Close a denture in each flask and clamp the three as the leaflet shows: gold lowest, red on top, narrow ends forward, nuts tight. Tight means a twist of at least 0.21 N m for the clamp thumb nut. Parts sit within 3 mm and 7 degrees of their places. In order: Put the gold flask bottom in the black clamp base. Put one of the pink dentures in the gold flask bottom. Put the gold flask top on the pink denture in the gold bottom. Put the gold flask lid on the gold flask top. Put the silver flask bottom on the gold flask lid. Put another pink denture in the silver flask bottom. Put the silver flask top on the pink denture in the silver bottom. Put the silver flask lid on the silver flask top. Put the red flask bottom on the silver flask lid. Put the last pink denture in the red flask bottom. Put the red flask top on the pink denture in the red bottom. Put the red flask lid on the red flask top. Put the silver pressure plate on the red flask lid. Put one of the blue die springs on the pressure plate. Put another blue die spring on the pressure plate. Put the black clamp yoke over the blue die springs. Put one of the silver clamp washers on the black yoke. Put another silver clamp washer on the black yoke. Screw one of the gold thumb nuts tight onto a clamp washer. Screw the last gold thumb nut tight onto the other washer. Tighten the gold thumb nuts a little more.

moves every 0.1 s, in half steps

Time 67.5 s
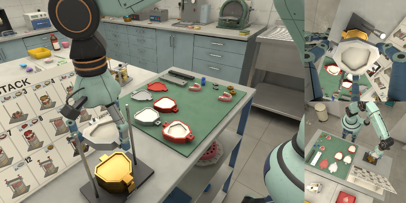C532 R469572336500600500426500567106t500432647i549530646m452529647e552487350

R501592504
R500576504i454473486m545474486
R500558502
R500540500
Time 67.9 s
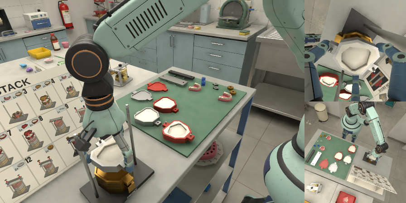C532 R469589337500600500426500567106t500432647i549530646m452530647e547491350

R502524498
R502512498
hold
hold
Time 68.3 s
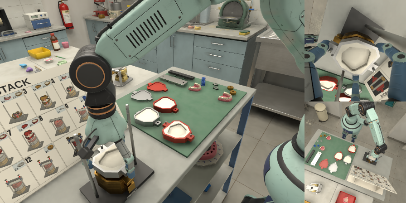C532 R469593336500600500426500567106t500432647i549530646m452530647e546492349

R500498500
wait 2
R500502498502498500500
R499504496502498498500
R499508496
R498510498
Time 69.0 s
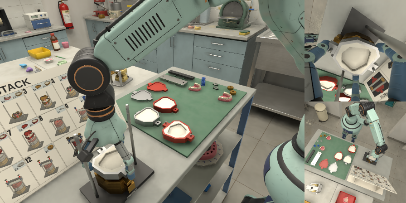C532 R469594336501600501425500566106t500432647i549530646m452530647e545493349

R500510500
R500510500
R500510500
hold
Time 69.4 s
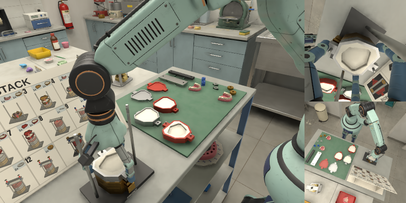C532 R469596336500600501425500567106t500432647i549530646m452530647e545494349

hold
R500506500t500522502i471483496m529483496
Rt500504500i495497500m505497500
R500504500t500498500i501501500m499501500
R500500500t500497500i503502500m497502500
R500492500t500494500i508504500m491505500
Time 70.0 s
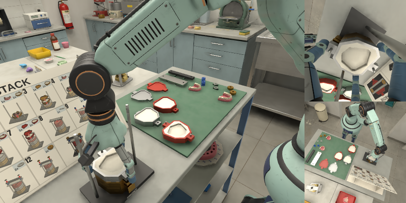C532 R469596336500600501425500567112t500429646i551532646m449531647e545494349

R500480500t500488499i516508500m483508500
R500462500t500494500i513506500m487506500
R500446498t500500501i507503500
R500422498t500505501i501499500m499500500
